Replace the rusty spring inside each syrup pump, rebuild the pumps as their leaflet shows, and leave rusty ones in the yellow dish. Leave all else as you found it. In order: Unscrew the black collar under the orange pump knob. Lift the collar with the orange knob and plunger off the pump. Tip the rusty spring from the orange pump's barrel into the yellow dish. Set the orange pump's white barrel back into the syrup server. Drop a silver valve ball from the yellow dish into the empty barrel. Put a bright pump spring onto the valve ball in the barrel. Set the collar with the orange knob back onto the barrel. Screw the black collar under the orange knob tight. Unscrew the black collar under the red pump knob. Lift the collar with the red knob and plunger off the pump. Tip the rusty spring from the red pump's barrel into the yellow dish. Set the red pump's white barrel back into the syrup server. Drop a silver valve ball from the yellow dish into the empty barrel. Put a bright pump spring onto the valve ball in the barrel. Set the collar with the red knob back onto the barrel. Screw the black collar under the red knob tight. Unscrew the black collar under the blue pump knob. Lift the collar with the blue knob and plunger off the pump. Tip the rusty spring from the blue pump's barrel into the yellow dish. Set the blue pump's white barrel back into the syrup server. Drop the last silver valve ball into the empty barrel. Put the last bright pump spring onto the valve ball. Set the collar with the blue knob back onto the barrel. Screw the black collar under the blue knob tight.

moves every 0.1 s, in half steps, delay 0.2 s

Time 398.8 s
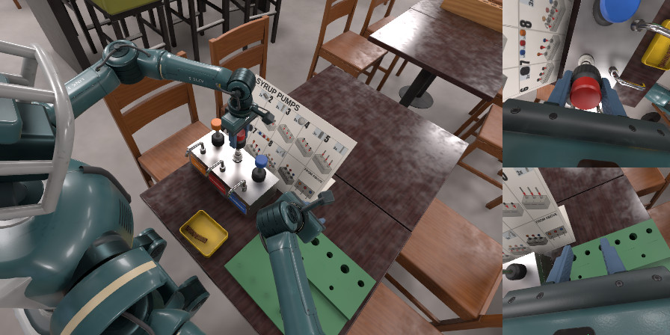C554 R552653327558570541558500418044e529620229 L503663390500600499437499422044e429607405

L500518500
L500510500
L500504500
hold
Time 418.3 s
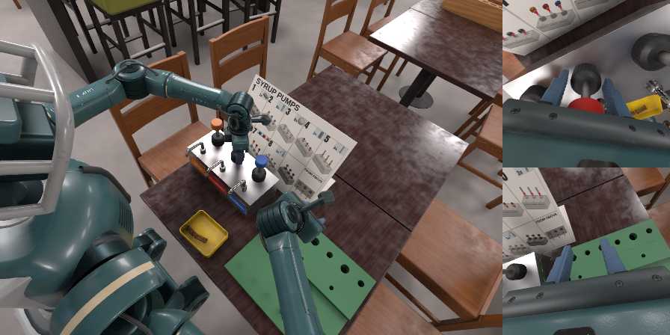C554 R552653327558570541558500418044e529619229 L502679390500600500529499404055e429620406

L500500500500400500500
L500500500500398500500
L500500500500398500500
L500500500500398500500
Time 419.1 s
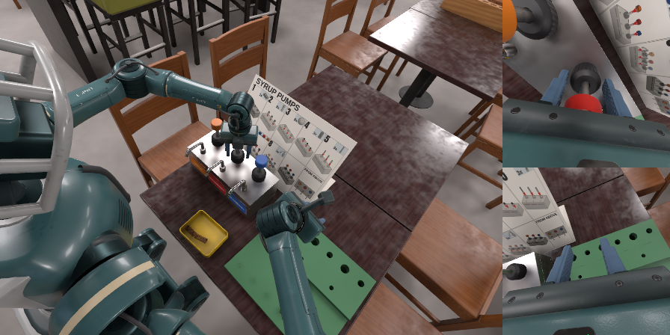C554 R552653327558570541558500418044e529618229 L502679390500600500598500522055e429619406

L500500500500396500500
L500498500501398498500
L500500500501398498500
L500500500500398500500
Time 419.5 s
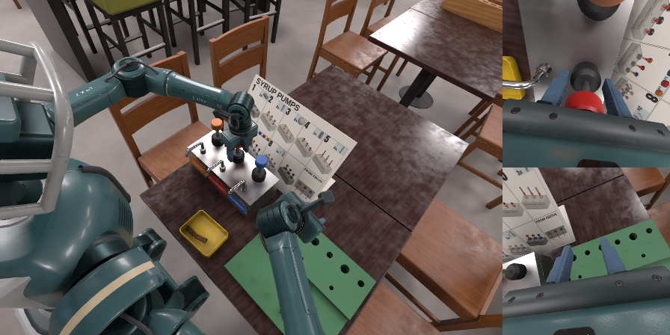C554 R552654327558570541558500418044e529619229 L502679389500600501563499577055e429618405

L500500500500396500500
L500500500500396500500
L500500500500396500500
L500500500500398500500
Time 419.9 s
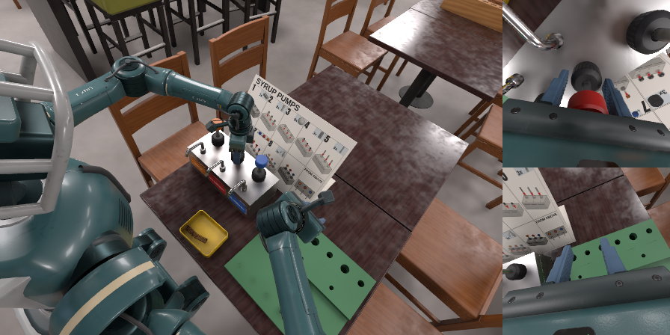C554 R552653327558570541558500418044e529618229 L503679389500600501493499600055e430618405

L500498500500402500500
L500500500500422500500
L499500502500446500479
L499500502500472500500
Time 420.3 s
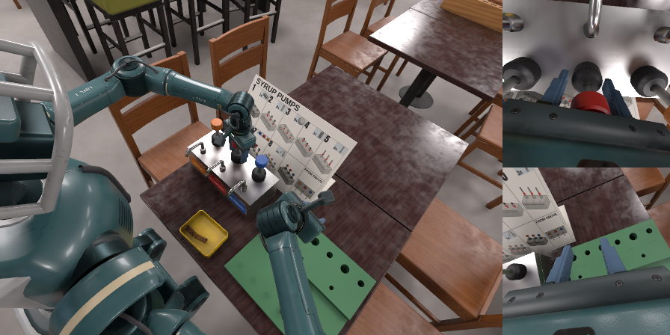C554 R552653327558570541558500418044e529618229 L503679389500600500428499570053e430618405

L500500500500488500500
hold
L500500500
hold
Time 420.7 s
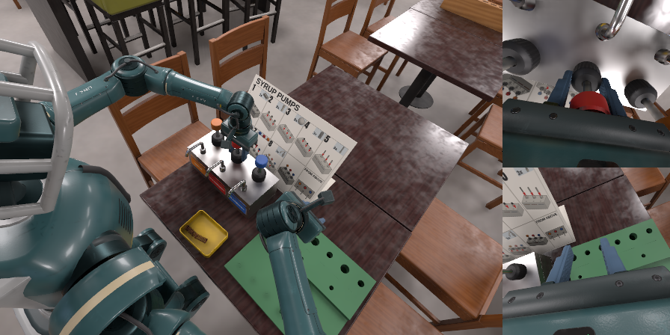C554 R552653327558570541558500418044e529618229 L503679390499600500422499563044e429618405

hold
L500500500500542500500
L500500500500584500500
L500500500500604500500
L500500500500610500500
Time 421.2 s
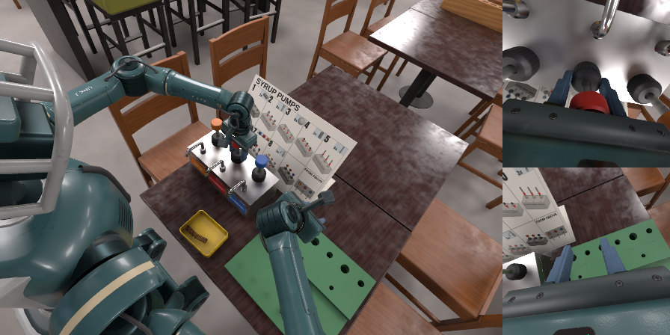C554 R552654327558570541558500418044e529619229 L503679389500600501444499583044e429618405

L500500500500612500500
L500500500500612500500
L500500500500612500500
L500500500500612500500
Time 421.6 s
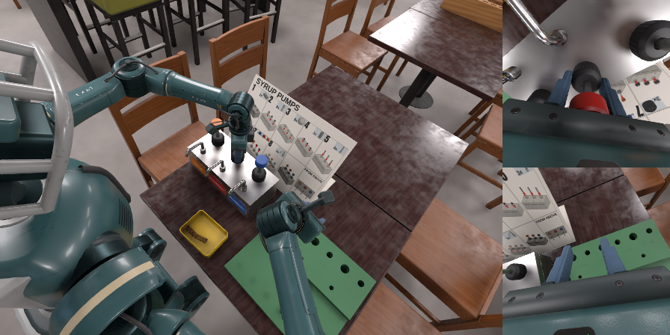C554 R552653327558570541558500418044e529618229 L502679389500600501522499598044e429619406

L500500500500614500500
L500500500500612500500
L501500503500612500500
L501500503500612500500
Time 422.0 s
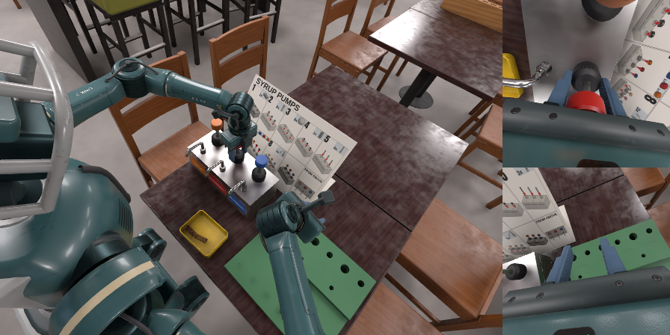C554 R552653327558570541558500418044e529618229 L502679389501600500587499550044e429619406

L501500503500612500500
L501500503500612500500
L501500503500612500500
L503500504500608500500
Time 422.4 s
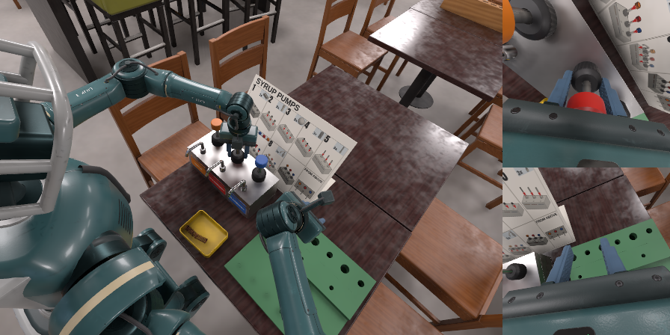C554 R552653327558570541558500418044e529618229 L502679390501600500595499470044e429620406

L504500502500588500500
L504500502500560500500
L504500502500532500500
hold
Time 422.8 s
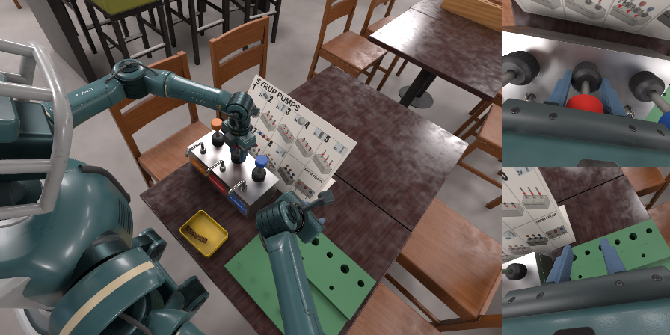C554 R552653327558570541558500418044e529618229 L502679390500600499556499417044e429620406

hold
hold
hold
hold
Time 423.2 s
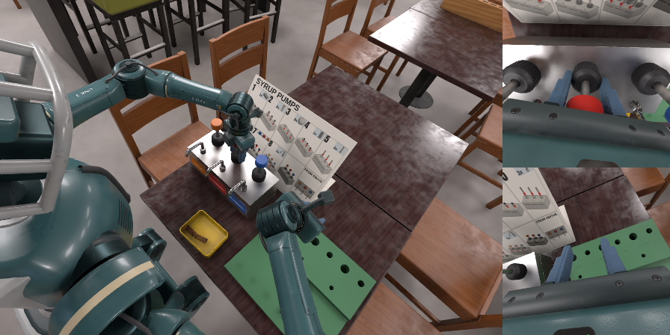C554 R552653327558570541558500418044e529618229 L502679390500600499554499416044e429620406

L504500502501534498500
L504502502501566498500
L504502502500566500500
L504502502500548500500
